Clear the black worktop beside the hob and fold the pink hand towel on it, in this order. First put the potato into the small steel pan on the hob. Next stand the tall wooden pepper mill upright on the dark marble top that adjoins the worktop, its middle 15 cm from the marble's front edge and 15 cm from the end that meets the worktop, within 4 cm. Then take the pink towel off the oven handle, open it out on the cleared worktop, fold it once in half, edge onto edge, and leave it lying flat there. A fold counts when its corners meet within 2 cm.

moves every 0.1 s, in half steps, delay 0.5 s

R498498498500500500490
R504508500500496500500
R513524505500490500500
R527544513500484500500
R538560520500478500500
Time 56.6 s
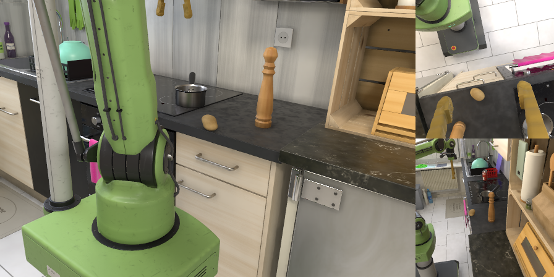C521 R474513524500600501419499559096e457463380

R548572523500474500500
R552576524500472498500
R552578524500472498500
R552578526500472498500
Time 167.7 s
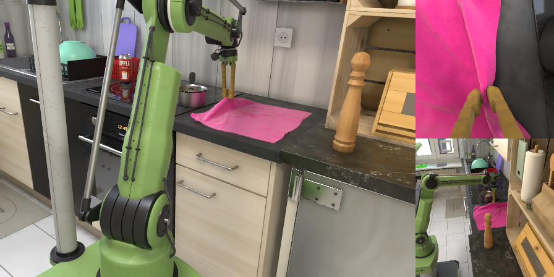C521 R525591597507600495420508559008e476504464

R522466480502500504500
R531452473505500507500
R535448472505500507500
R538444468506500505500
R538446468504500504500
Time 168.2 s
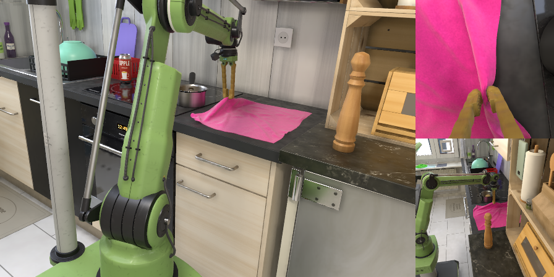C521 R525591597507600495420508559008e476504463

R536446468503500506500
R537446470505500507500
R538446468506500505500
R540448466506500505500
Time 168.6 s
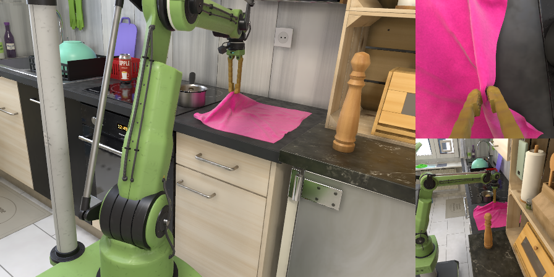C521 R532582592503600498419503559008e477502458

R544460465505500507500
R548470461507500509500
R551490459509500511500
R551510459509500511500
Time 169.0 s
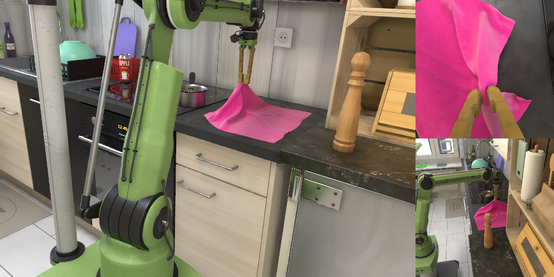C521 R540571586498600501419498559008e478501453

R548530463509500511500
R542540466507500509500
R539546470507500509500
R535546474507500509500
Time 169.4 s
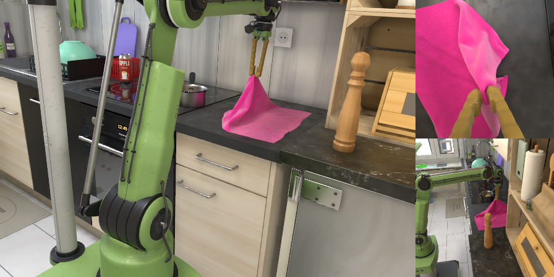C521 R550563579492600506420490559008e480500450

R529538477505500507500
R520526482504500504500
R509512489
hold
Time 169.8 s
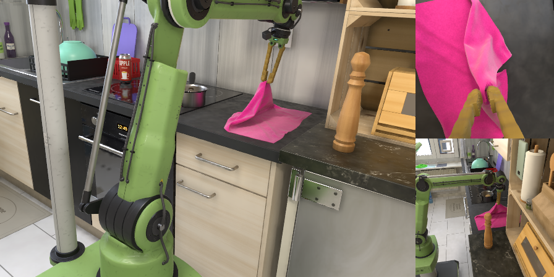C521 R560570572484598512421480558008e483500447

hold
R500498500
hold
hold
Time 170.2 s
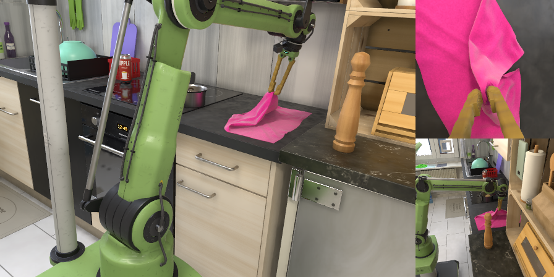C521 R566578568479597516422474557008e485500447

hold
hold
R509514489496500496500
R520530482493500491500
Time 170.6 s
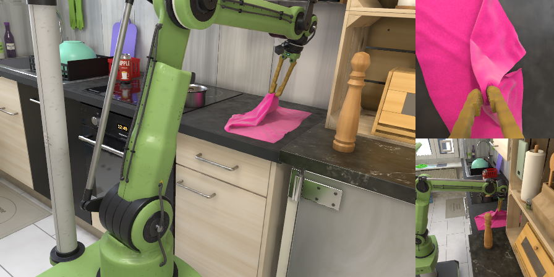C521 R566578568479597515422474557008e486500447

R529542477491500489500
R531546475489500487500
R533548473489500487500
R531546475489500487500
R529542475491500487500
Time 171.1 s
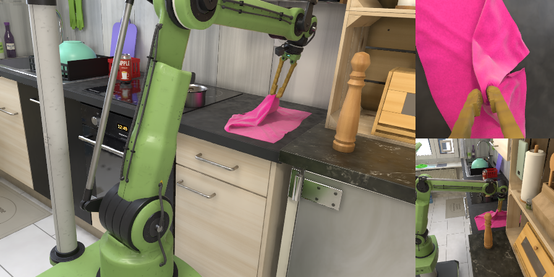C521 R568581566482598513421478558008e486501447

R524538478491500489500
R520536482493500491500
R518534486495500491500
R514526485495500493500
